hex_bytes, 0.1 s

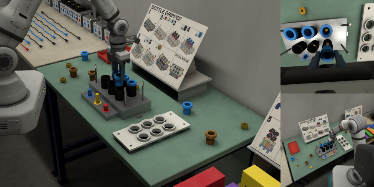R -87 746 1455, 0 100 0, 56 0 -83, 42. Base. Camera 1731, 0 50 87, 100 -1 0

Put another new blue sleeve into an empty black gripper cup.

7F8807844800800800B35800800800
